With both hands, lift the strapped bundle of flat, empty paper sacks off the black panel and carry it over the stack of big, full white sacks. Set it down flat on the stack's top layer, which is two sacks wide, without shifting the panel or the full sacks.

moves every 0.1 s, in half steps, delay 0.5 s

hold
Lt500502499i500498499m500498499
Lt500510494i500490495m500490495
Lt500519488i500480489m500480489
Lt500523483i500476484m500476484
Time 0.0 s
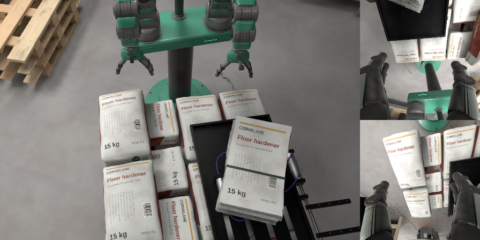C557 R457792497500600500600500503126t500425646i512574647m488574647e451705558 L567798499500600500400500497126t500575645i512426647m488426647e566714560

Lt500518485i500480486m500480486
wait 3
R501500498 L501500498t500500501i500501500m500501500
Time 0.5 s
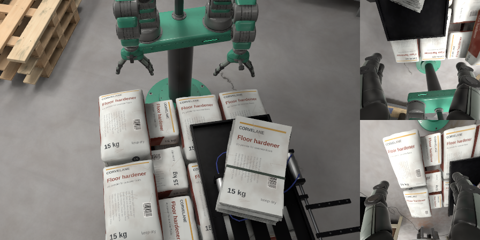C557 R457792497500600500600500503126t500425646i512574647m488574647e451705558 L567798499500600500400500497126t500588638i512413640m488413640e566714560

R509502487494492498500t500505500i500495500m500495500 L510502495496498505500t500499501
R520506473488484495500 L522504490491494508500
R533510455482474493500 L538508483486490514500
R543516440477468493500t500504500i500496500m500496500 L549510476480486520500
R552522426471462494500i500496500m500496500 L560516472479484524500
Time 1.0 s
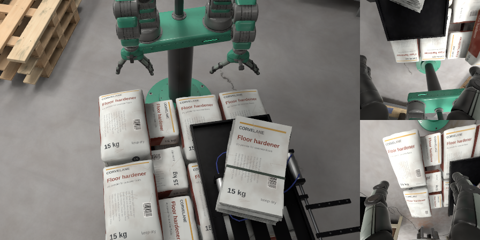C557 R457792497500600500600500503126t500425646i512574647m488574647e451705558 L567798499500600500400500497126t500601626i512398629m488398629e566714560

R556526422467458493500t500503500i500496500m500496500 L568520469475484526500
R560532417463456495500t500499500i500501500m500501500 L573526470477484527500
R560536417463458497500t500507502i500495501m500495501 L573526470477484527500
R557540420463460500500t500501500i500499500m500499500 L574530471478484529500
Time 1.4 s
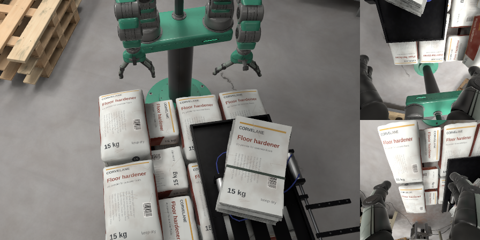C557 R460793492503600493599498513122t500430646i512569647m488569647e451707557 L571799497495600495400494494126t500601627i512401631m488401631e572714562

R556544419462460502500t500505501i500496501m500496501 L574532471478484529500
R556546419461462503500t500513501i500490501m500490501 L574534471480484530500
R557548420461464503500t500501500i500499500m500499500 L576534470481484529500
R556550422461466506500t500506500i500495500m500495500 L574538471481486529500
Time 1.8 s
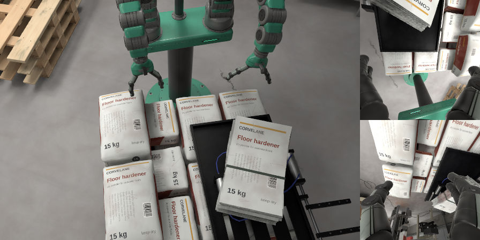C557 R472799475512596475591500541115t500433646i512565647m488565647e451712552 L584803490478595479404475485126t500600627i512401631m488401631e592717565

R555552423459466508500t500492498i500507498m500507498 L573542473481488529500
R555556423458468509500 L570544473483488530500
R555558423460470510500i500506499m500506499 L571544471484488528500
R555556423458472512500t500497499 L569548472487488528500
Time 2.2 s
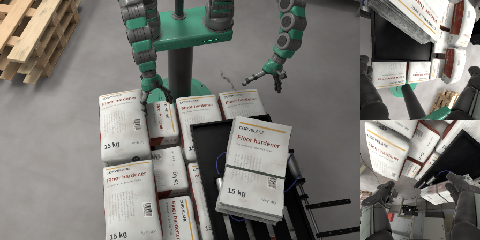C557 R483807458519588456576514563104t500439647i512561648m488561648e453721544 L598809484462585463414453480126t500600627i512401631m488401631e613728568

R553558425458474512500 L567546473487490528500e543588477
R552558429459476515500 L563546472487490528500e547584472
R551556431460478516500 L559544474485492530500e549584470
R550558432460480516500 L555544473487492528500e544588469
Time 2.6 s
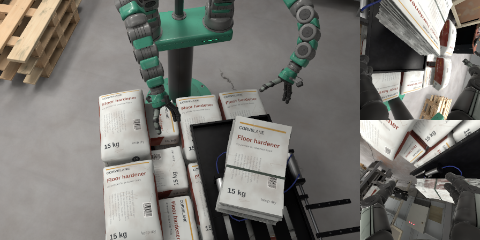C557 R494817441527576440559536572106t500438646i512561647m488561647e455733534 L613817477449570450428434480126t500600627i512401631m488401631e629745568

R550556432460482516500 L553544474487492528500e546592471
R550560432460482516500 L550546472488494529500e549596470
R550562429458484519500 L546548471487494531500e551604470
R551560431455486519500 L540548468487494534500e549606473
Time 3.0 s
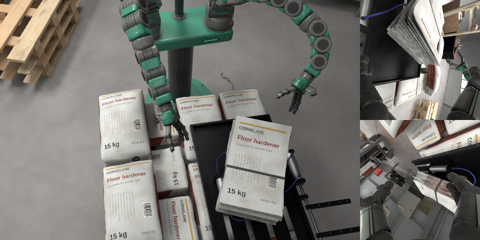C557 R505828424533561427540561569112t500435645i512564647m488564647e461749522 L627826472440554440445419482126t500600627i512401631m488401631e638764563

R550560435456488521500 L533544468487496534500e547608479
R548556441456488521500 L526544469487496531500e540606481
R545546447458492519500 L512540471488496529500e527602484
R536542457463494516500 L499532473490498528500e511588483
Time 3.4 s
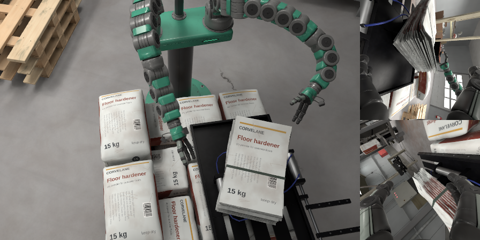C557 R516839410537545419523581555112t500435645i512564647m488564647e472766511 L637834466434535434463408488126t500600627i512401631m488401631e648783557

R532530469474498512500 L490524478493498520500
R520522480485500506500 L489514485495498512500
R513508490 L492508491
hold
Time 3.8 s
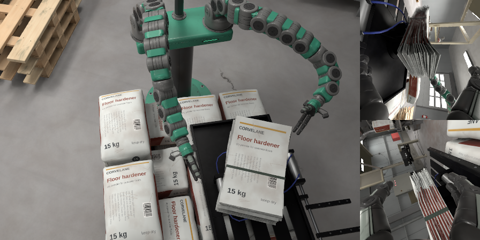C557 R526849396540526412505595530112t500435645i512564647m488564647e485788501 L644843459430514430485401495126t500600627i512401631m488401631e657805551

hold
R500502500499500502500 L500498500
hold
hold
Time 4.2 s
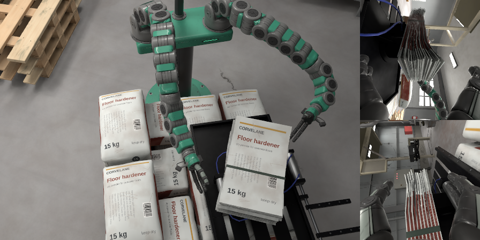C557 R533855389541513410495599512112t500435645i512564647m488564647e493804498 L643848454430500429500400500126t500600627i512401631m488401631e658818548

R511500493e517512504 L488500492
R526500485t500505500i500498500m500498500e532524506 L477500483t500497502i500503502m500503502
R542500472t500507500i500495500m500495500e549538505 L462500473t500495504i500506503m500506503
R548500462500502500500e557550501 L453500466t500495504i500506503m500506503
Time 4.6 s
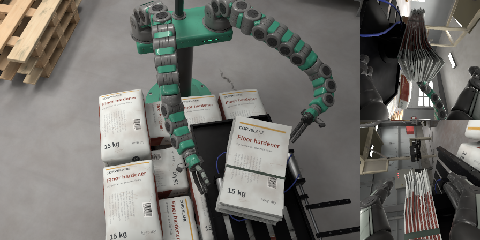C557 R533856389541512410495599511112t500435645i512564647m488564647e493806498 L643849454430500429500400500126t500600627i512401631m488401631e658819548

R553498459t500503500i500495500m500495500e557556498 L449500462t500496504i500506503m500506503
R549500463i500495500m500495500 L452500464t500497503i500505504m500505504
R544496467i500495500m500495500 L456502468t500497503i500505504m500505504
R535498472t500502500i500495500m500495500 L464502472t500496504i500505504m500505504
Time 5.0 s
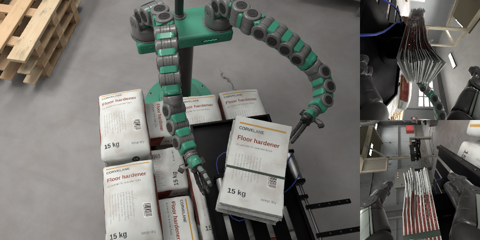C557 R535856387542512410495599511111t500436645i512564647m488564647e496808498 L641848452430500429500400500126t500600627i512401631m488401631e657819547

R528496479t500503500i500495500m500495500 L473500480t500496504i500506504m500506504
R520500486t500503500i500495500m500495500 L479500485t500495504i500506504m500506504
R509502492t500503500i500495500m500495500 L487502491t500492505i500505503m500505503
Rt500503500i500495500m500495500 Lt500496502i500505503m500505503
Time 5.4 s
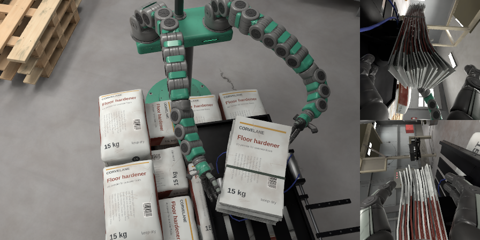C557 R545856379542513410494599511099t500442645i512558647m488558647e505818497 L631848445430500429500400500126t500595632i512409635m488409635e651817541

Rt500504500i500495500m500495500 Lt500498502i500504503m500505503
R498498499t500504500i500495500m500495500 Lt500499500i500504503
Rt500504500i500495500m500495500 Lt500499500i500504503m500505503
Rt500504500i500495500m500495500 Li500506503m500505503
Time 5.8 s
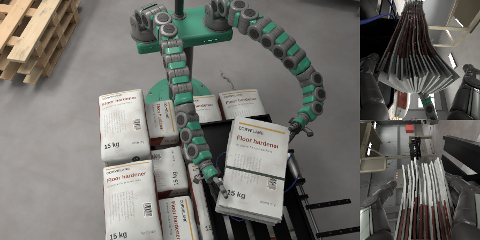C557 R551856375541513410495599511091t500444645i512552647m488552647e508824495 L625848441430499428501400500126t500593634i512415640m488415640e647817538

Rt500504500i500495500m500495500 Lt500501500i500507503m500505503
Rt500504500i500495500m500495500 Lt500501499i500507501m500506503
Rt500504500i500495500m500495500 Li500505501m500507504
Rt500504500i500495500m500495500 Lt500499500i500505500
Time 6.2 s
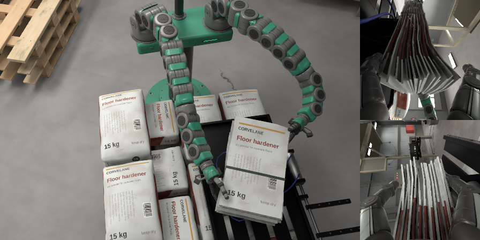C557 R552856374541512410495599511082t500448645i512547647m488548647e509825495 L625848440430499429501400500126t500593634i512420643m488417642e647817538

Ri500495500m500495500 Lt500501500i500505500
R500498500t500505500i500495500 Lt500501499i500505500m500508503
Rm500495500 Li500505500m500509503
Rt500505500 Li500506500
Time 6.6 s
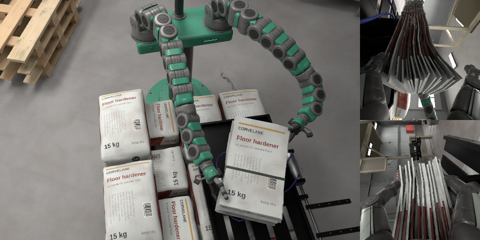C557 R552856374541512410495599511075t500452645i512543647m488545647e509825495 L625848440430500429500400500126t500596632i512427647m488418642e647817538

Rt500501500m500499500 Lt500501499i500506500m500504502
Ri500499500 Li500506501m500502502
Rt500515498i500489499m500489499 Lt500501499i500507501
Rt500529494i500478496m500478497 Lt500501499i500508501m500504502
Rt500538489i500469493m500469494 Lt500501499m500507502
R500492500t500537489i500469493m500469494 L497490497i500502501m500507502
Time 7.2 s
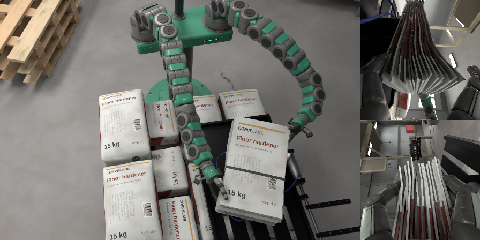C557 R552856374541512410495599511071t500455645i512542647m488544647e508825495 L625849440430500429500400500126t500600628i512435646m488423644e647817538

R500484500t500535488i500469492m500469493 L497482497i500502501m500505502
R500468500t500533488i500470492m500470493 L496468499m500505502
R502456501t500532487i500470491m500470493 L496454499t500492506i500513503m500513505
R502446501t500531487i500470491m500470493 L497442497t500482512i500526503m500526507
R503442503m500469493 L498436499t500471516i500538502m500538508
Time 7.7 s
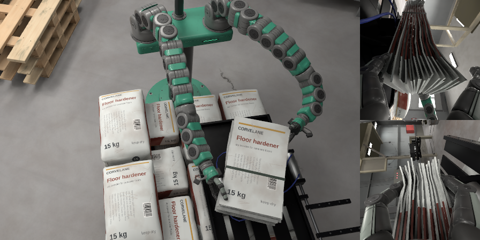C557 R552856374541512410495599511055t500465644i512536646m488538646e508825495 L625849440430500429500400500126t500602626i512436646m488424645e647817538

R506438502i500470491 L498438499t500501500i500501501m500495498
R506444502t500528488i500470491m500470493 L498446499t500505499i500493499
R506458502 L500458497t500504499i500505500m500501500
R503470503t500529488m500471493 L498466499t500485508i500527501m500526506
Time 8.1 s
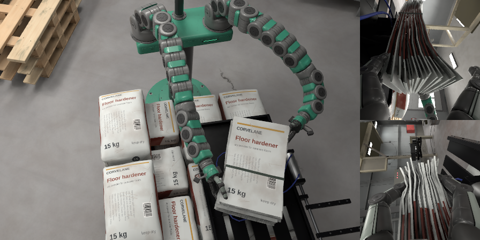C557 R551850374541512410494599511043t500473643i512533646m488535645e508820494 L624843440430501429500400499126t500598629i512433646m488423645e647812538

R503480503i500471490m500470492 L498476499t500499501i500504501m500499500
R503484503 L498484499t500496504i500498501m500492497
Lt500494505
Ri500471490 Lt500489507
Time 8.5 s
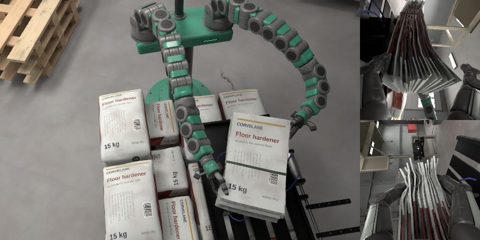C557 R551840374542511410494599509039t500475643i512530646m488532645e507812495 L624833440430501429500400499126t500591635i512432645m488419643e647803539

Rt500527488m500470492 Lt500487505i500506503m500503502
R494488498i500471490 L488490498m500503502
R481484497 L477486496t500497501i500507503
R463480495i500470490 L457482495t500503500i500507503
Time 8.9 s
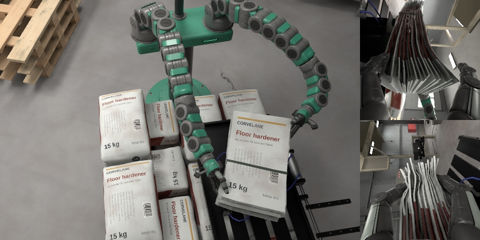C557 R551838374542512410494599510036t500477643i512529647m488532645e507809495 L624831440430501429500400499126t500585640i512429645m488416641e647801539

R451476493 L444478495i500507503
R432474490503500497500i500470489 L424472493t500501500m500507504
R417476490t500527488 L409470493500500500500t500498500i500507503m500494495
R403480491 L397470494500498500500t500498500
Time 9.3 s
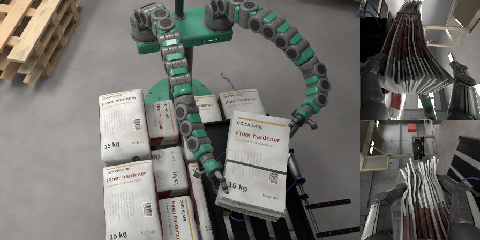C557 R550838374542512410493599510035t500478643i512529647m488532645e507808494 L623830440430500429500400500126t500572646i512424644m488410637e646801539

R400476494504500498500 L392478498500498500500t500501500i500501501
R398476497504498498500 L389478501i500498499
R395484497505498497500m500469492 L387484504500500500500
R395492500 L389486508500498500500m500501500
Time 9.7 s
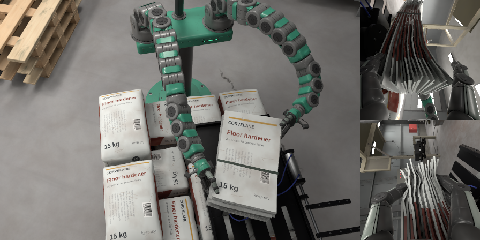C557 R539834372542511410494599509035t500478643i512529647m488532645e499804493 L611827439430500428500400500126t500575645i512423644m488407636e640794538

R398490503504498498500 L387490512i500501500m500501500
R397492507i500470489 L388494515503498500500
R396496509504498498500 L389492513
R399494511 L387496519503498500500i500499500
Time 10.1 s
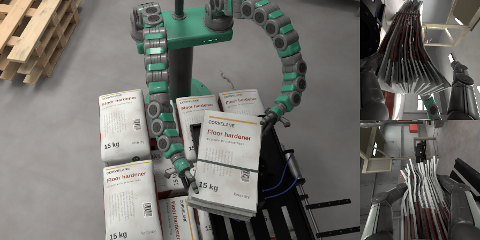C557 R518830371544511411493599509035t500479643i512529647m488532645e482797491 L589824439432500427500400501126t500575645i512417641m488401631e628784537

R396496514505500497500 L391498520
R399496517507500495500 L390496525500498500500t500494501i500507503m500506504e436484504
R397494520505500497500 L391494526500498500500t500479505i500519508m500516510
R401494521504498498500 L392498529503498500500t500464506i500530510m500525514
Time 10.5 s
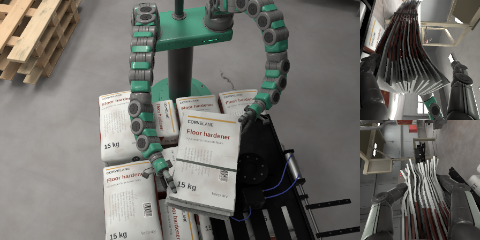C557 R497830372546511412493599509034t500479643i512529647m488532645e464793490 L566822442434499425500400501126t500575646i512415640m488401630e615778538

R401496524 L393498530t500467504i500529509m500525514
R401496527503500497500 L392494532500498500500t500477501i500525507m500523511
R404496529503498497500 L389494535t500482499i500528507m500526510
R400498531 L392494534499498502500t500487498i500527507m500525509e435500505
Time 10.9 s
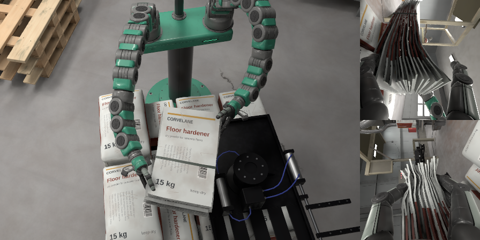C557 R475830375547512413494599510034t500479643i512529647m488532646e447791491 L544822446436499424500400501126t500572646i512415640m488401631e602775539

R403500533505500497500 L395498537t500486496i500529507m500527509e432500503
R405500538504500498500 L394500539499498502500t500486496i500529506m500526509
R404504539504500498500 L397500538t500485496i500529506m500526509
R407514539 L398510540t500484496i500530504m500526509
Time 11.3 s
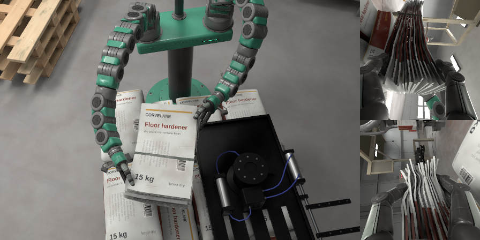C557 R455829380549511414493599509034t500479643i512529647m488532646e430790495 L522823453437500422499400500101t500540651i512428645m488415639e590775542

R412528538504500498500 L403524541497500503500t500484496i500531504m500527509
R425544536 L415540535t500480493i500534500m500532509
R437556531 L433552527i500534500m500532509
R458560522504500498500 L453558518t500480494i500533500m500532509
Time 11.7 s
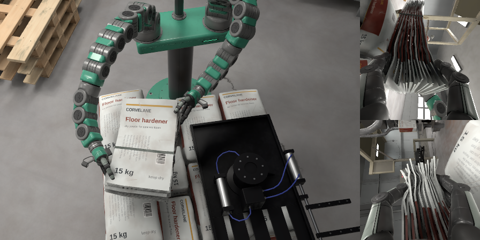C557 R435830387551511415494599509034t500479643i512529647m488532646e414790499 L500823461439501421499400499095t500538649i512432648m488421642e577775543

R471560515 L468556510497498503500t500479494i500533500m500533509e450548484
R484558510m500469491 L480552504t500479494i500533500m500534509
R491552508 L489546501t500479494i500533500m500534508
R496544505 L493540499t500479494i500533499m500534507
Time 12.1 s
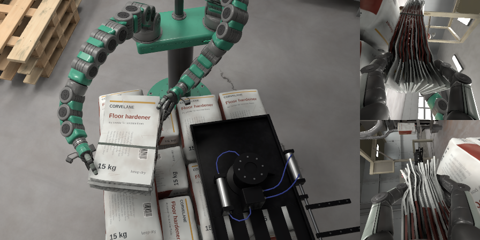C557 R417837395552511415494599509034t500479643i512529647m488531646e400795505 L482830470439502421499400499090t500537647i512436648m488424644e562779543

R499540502 L496536499i500533499m500534507
R503534500 L498528496t500479494m500534506
R504524501 L498520496t500477493i500532499m500533505
R504512501t500527487 L500514497t500475493i500530498m500532504
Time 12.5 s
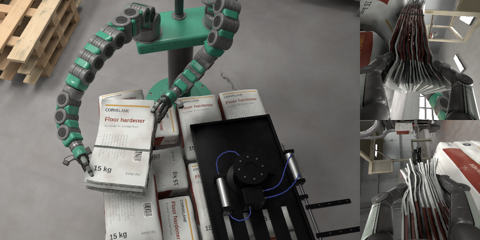C557 R411849398553512416493599509034t500479643i512529647m488531646e395805506 L476843473439502421498400498086t500536646i512439648m488426646e553788541

Ri500470489 Lt500474492i500529498m500531503
Lt500473492i500528497
Lt500468489i500533495m500535499
hold
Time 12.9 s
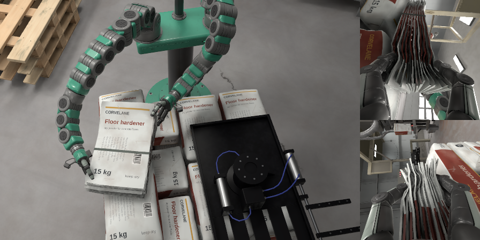C557 R410857398553512416494599510033t500479643i512529647m488530645e394813505 L475850473439502421500400498082t500538646i512445648m488432648e550795539

R506502500500500500500t500522492i500475492m500476495 L498502499t500476494i500525497m500527500
Rt500496503i500499501m500499503 Lt500508503i500495501m500501500
R503500500t500467505i500528501m500528503 L501502498t500542497i500463491m500473490
R503498500t500455501i500537498m500532500 L503502500t500558485i500460487m500466485
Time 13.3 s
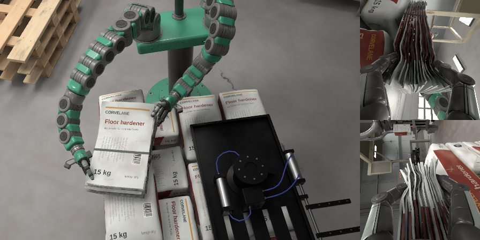C557 R410858398552512416494599510033t500479643i512528647m488529645e394814505 L475851473439502421500400498077t500537645i512449648m488437648e550796539

R503500500t500459498i500538495m500537496 Lt500552479i500460483m500468484
R500500500i500526495m500527495 L503504503t500536476i500479489m500484491
Rt500492498i500508498m500518495 L504502501t500512491i500491495
R499500502i500498501 L506502500t500503497
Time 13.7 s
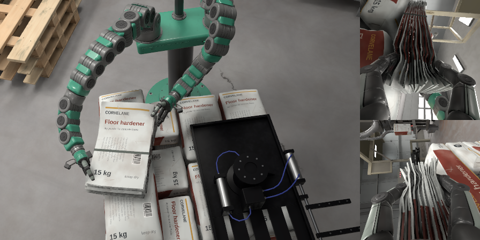C557 R410859398553511416494599510041t500474645i512532649m488533647e394815505 L475851473439501421500400498085t500543646i512446647m488435647e550796539

R493500502m500502499 L510500501t500499501m500501500
R486500501t500501500m500498501 L516500506
R476500503m500491503 L526500509
R468502504i500499500m500490504 L537500513
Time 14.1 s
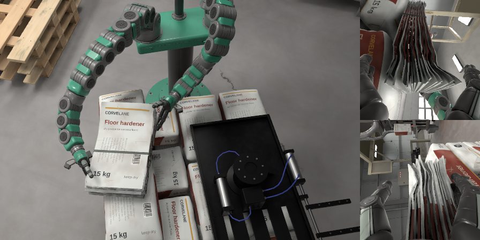C557 R410858398552511416494599510125t500431645i512572645m488574645e394815505 L475851473439500421500400500126t500597631i512404632m488403632e550797539

R455502507m500491503 L550500516
R447502507 L557502519m500498499e557498501
R441500508 L562500523
R440496506 L564496523
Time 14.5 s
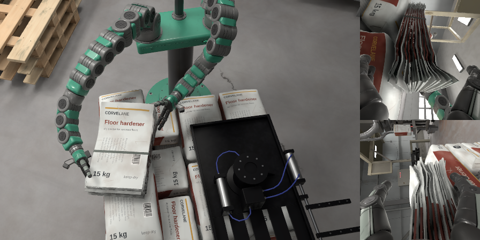C557 R408858398552512416494599510125t500431645i512568647m488578643e393815506 L478851474439500421500400500126t500598630i512403632m488405633e552797539

R440490506 L564488520
R445480506 L560482519
R452482507 L550478519
R465482504 L537480513
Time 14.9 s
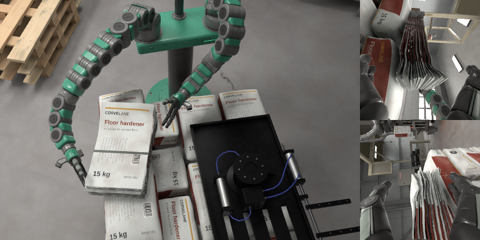C557 R399858400553512416494599510119t500432645i512567647m488569646e388818507 L488851478440500420500400500126t500597630i512403632m488404633e562797540

R479490503 L525486505
R492494501 L512494502
hold
hold
